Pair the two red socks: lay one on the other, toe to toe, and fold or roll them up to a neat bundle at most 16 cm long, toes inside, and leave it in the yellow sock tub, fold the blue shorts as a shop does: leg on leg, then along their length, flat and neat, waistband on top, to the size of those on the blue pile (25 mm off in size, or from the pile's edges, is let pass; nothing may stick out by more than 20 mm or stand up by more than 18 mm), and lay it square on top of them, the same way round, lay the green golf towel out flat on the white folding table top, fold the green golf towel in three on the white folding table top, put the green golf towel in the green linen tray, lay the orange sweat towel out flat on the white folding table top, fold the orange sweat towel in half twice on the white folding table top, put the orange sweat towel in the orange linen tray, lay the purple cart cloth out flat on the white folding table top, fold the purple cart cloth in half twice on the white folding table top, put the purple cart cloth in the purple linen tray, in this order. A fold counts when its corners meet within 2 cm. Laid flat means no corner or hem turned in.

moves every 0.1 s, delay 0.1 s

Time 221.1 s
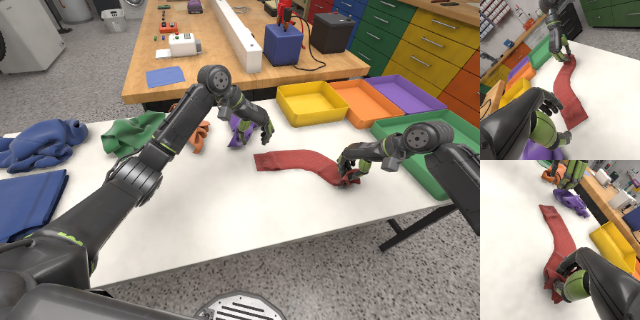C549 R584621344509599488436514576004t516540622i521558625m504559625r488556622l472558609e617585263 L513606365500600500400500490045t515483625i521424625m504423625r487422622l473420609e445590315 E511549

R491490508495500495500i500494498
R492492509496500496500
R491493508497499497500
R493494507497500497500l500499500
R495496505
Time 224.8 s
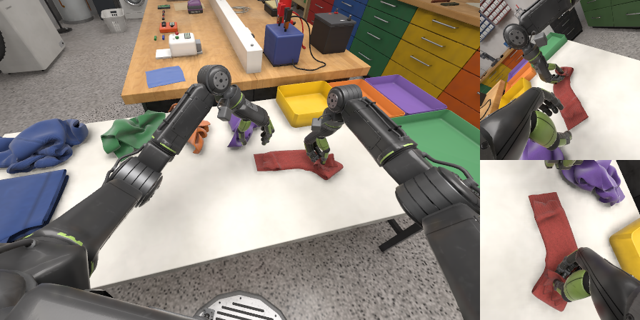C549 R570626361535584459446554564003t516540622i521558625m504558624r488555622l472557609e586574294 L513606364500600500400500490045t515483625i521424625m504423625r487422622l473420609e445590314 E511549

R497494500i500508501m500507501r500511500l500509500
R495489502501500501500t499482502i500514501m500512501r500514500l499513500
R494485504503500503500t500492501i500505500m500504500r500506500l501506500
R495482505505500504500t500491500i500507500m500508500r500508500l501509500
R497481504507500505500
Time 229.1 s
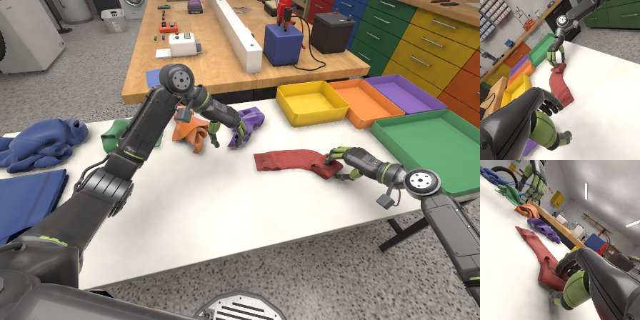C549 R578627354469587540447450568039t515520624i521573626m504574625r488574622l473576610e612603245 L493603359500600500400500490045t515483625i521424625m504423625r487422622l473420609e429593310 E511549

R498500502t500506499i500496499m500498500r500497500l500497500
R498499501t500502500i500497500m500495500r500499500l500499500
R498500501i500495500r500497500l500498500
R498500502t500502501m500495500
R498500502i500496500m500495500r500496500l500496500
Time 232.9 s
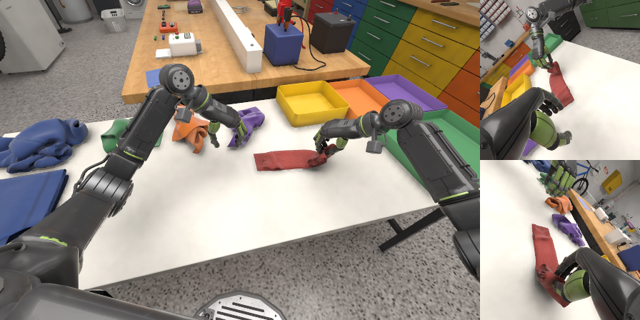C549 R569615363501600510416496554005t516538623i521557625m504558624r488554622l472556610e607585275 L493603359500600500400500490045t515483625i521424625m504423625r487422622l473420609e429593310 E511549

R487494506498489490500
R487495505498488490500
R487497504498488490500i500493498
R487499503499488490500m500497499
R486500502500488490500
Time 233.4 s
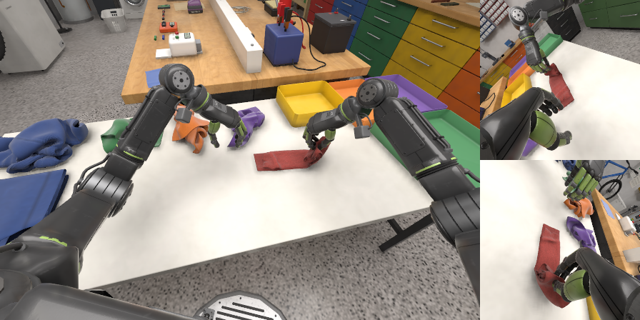C549 R563613366519598508407515534005t516538623i521557625m504558624r488553621l472555610e599577286 L493603359500600500400500490045t515483625i521424625m504423625r487422622l473420609e429593310 E511549

R485501502500487490500r500499500
R485503502500487491500l500499500
R485503501501488491500t500510497
R486504500501488491500m500497499
R486505499500489491500
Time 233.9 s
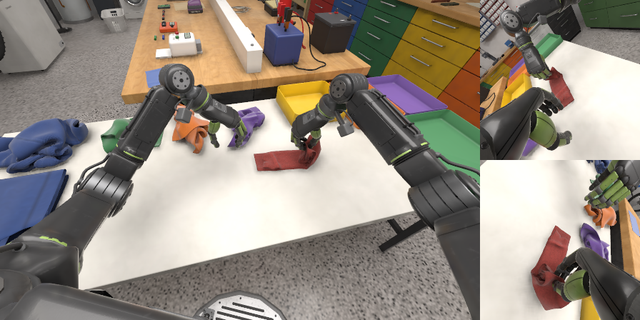C549 R556615368534593515406532512004t516538623i521557625m504558625r488552621l472554610e590574293 L493603359500600500400500490045t515483625i521424625m504423625r487422622l473420609e429593309 E511549

R486507498500491491500t500511496i499492497m500496499
R486509498500492491500
R488509498500493493500
R491508498500494494500r500499500
R495506498500496496500
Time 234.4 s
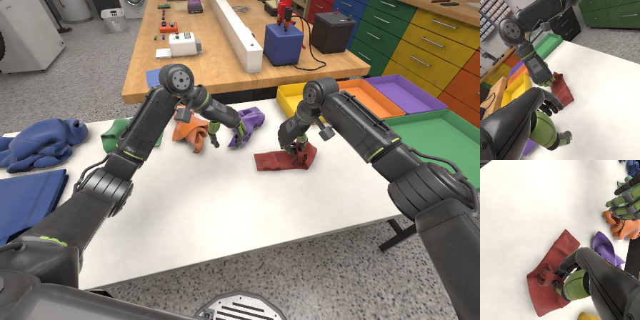C549 R549620368545587521412547497004t517538623i521557625m504557625r488552621l472554610e583573296 L493603359500600500400500490045t515483625i521424625m504423625r487422622l473420609e429593309 E511549

R496504498500498497500
R499502498
R500500498
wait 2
R499500499
R498501498501499499500
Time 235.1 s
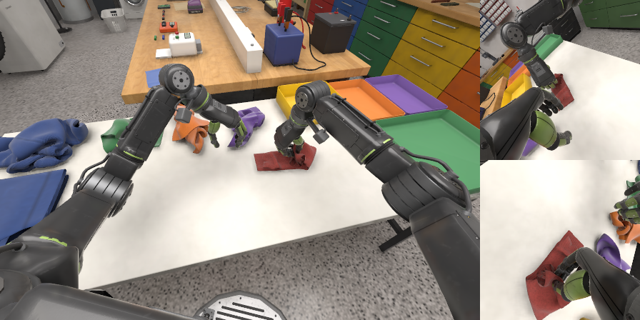C549 R548622368548585522414550494004t517538623i521557625m504557625r488551621l472554610e581573297 L493603359500600500400500490045t515483625i521424625m504423625r487422622l473420609e429593310 E511549

R497502498501499498500
R496503498500500498500
R495504497500500498500
R495504497501500497500
R496503497
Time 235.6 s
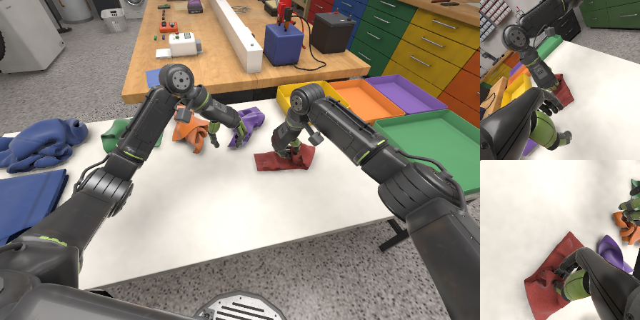C549 R546623367550583523415553494004t517538623i521557625m504557625r488551621l472554610e579574297 L493603359500600500400500490045t515483625i521424625m504423625r487422622l473420609e429593310 E511549

R497503497500500498500
R498502498
R499501498500500499500
hold
hold
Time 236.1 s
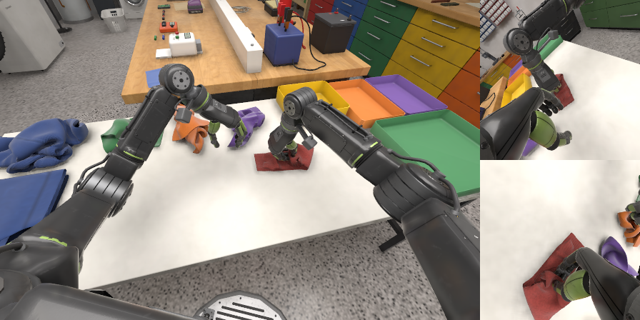C549 R544625367553581523417556494004t517538623i521557625m504557625r488551621l472554610e578575297 L493603359500600500400500490045t515483625i521424625m504423625r487422622l473420609e429593310 E511549

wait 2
Ri500492498
R500498499t499506498i500495499m500499500r500503501l500503500
R501497498t499494500i500505500m500507500r500509500l500508500
R500495498t498492501i500506500r500508500
R498489497500501501500t499480501i500518500m500517500r500517500l499518500
R494481496499501503500t499491501i500507500m500505500r500509500l501507500e502490502
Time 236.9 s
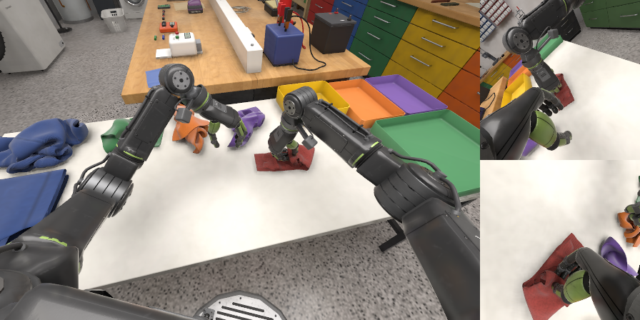C549 R544624366553582523417556494015t515533624i521562625m504563625r488559621l472561610e578575297 L493603359500600500400500490045t515483625i521424625m504423625r487422622l473420609e429593310 E511549

R495477495498501506500t500486500i500513500m500512500r500516500l500514500
R498475496498501508500t500498500i500502500m500502500r500506500l501505499
R504477497497503511500t500493500i500508500m500508500r500509500l500510499
R511480499497504513500t500497500i500503500m500503500r500504500l500505499
R519483501497505514500t500496500i500504500m500505500r500505500l500505500
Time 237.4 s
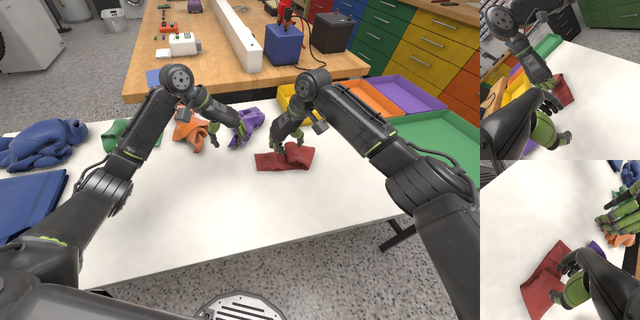C549 R543612365541590518409542496042t515518624i521575626m504575625r488576622l472577609e581570298 L493603359500600500400500490045t515483625i521424625m504423625r487422622l473420609e429593310 E511549

R523484502496506515500t500497500i500503500r500503500l500503500
R524486502496506514500i500502500
R524489501497506513500t500497500i500502500m500502500r500502500l500502500
R523492501497505511500
R524494501497504509500t500497500i500502500m500502500r500502500l500502500
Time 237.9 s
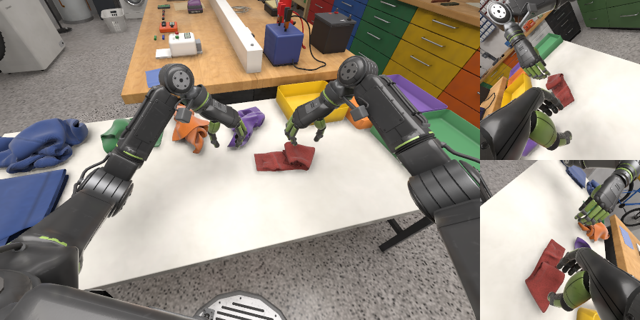C549 R554606366518598508402517504050t515514624i521579626m504579625r488580622l472582609e589570295 L493603359500600500400500490045t515483625i521424625m504423625r487422622l473420609e429593310 E511549

R524495501497503508500i500502500
R526495502498503507500t500498500i500503500m500503500r500503500l500503500
R527496502498504506500
R527497502498503505500t500498500i500503500m500503500r500503500l500502500
R525498502498502504500
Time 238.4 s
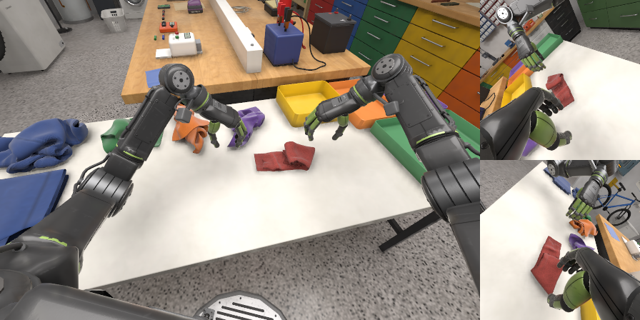C549 R568604367504600503401504510056t515512624i521582626m503583625r488583622l472586609e592567294 L493603359500600500400500490045t515483625i521424625m504423625r487422622l473420609e429593310 E511549

R521498502498502503500t500498500l500501500
R515498500
R510498499500501500500
R505499499
hold
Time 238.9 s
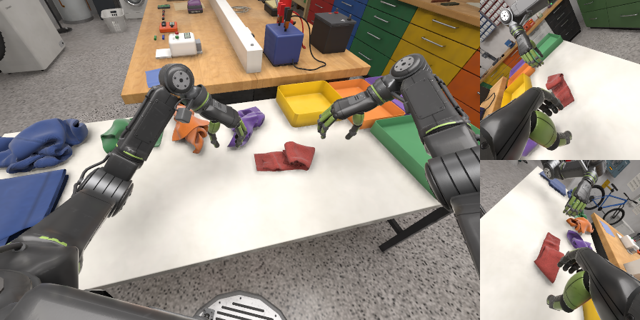C549 R577604368500600500401500513060t515510625i521584626m503584625r487585622l472587609e591561296 L493603359500600500400500490045t515483625i521424625m504423625r487422622l473420609e429593309 E511549

hold
hold
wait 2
R499499497
hold
hold
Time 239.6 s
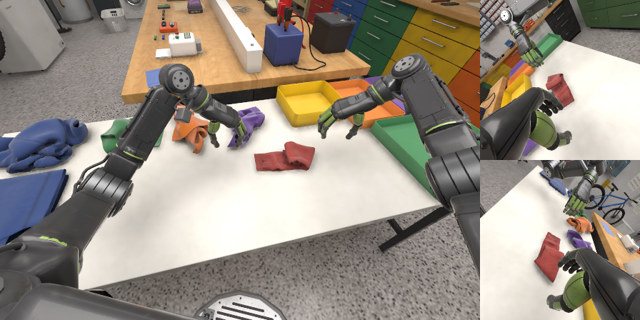C549 R577604368500600500401500513060t515510625i521584626m503584625r487585622l472587609e590561296 L493603359500600500400500490045t515483625i521424625m504423625r487422622l473420609e429593309 E511549

hold
L504502500
L509505501t500499500m500501500r500501500l500501500
L514507502
L517509504t500498500i500501500
L520512505501500501500t500499500
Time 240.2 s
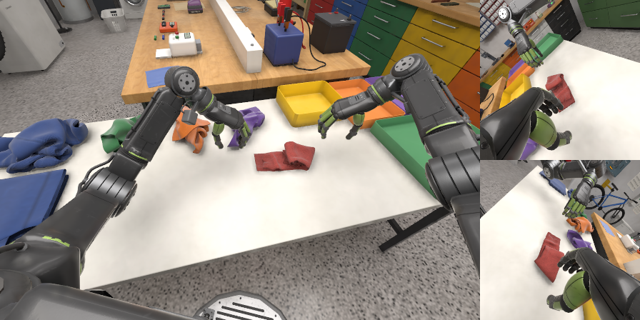C549 R577604368500600500401500513060t515510625i521584626m503584625r487585622l472587609e591561296 L496605360500600499400500490044t515483625i521424625m504424625r487423622l473421609e431593310 E511549

L521513505t500498500r500501500l500501500
L521513505t500499500m500501500
L521513505t500499500i500501500r500501500l500501500
L522513504
L521512504t500499500r500501500l500501500
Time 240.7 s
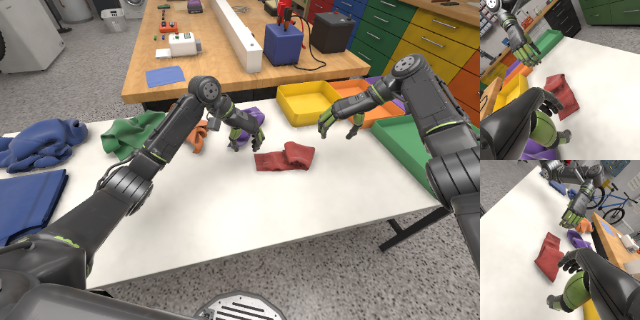C549 R577604368500600500401500513060t515510625i521584626m503584625r487585622l472587609e591561296 L509614363499600500400499490041t515481625i521425625m504425625r487424622l472422609e442594311 E511549

L519511504m500501500
L515509504
L511506503
L507503501
L503501499
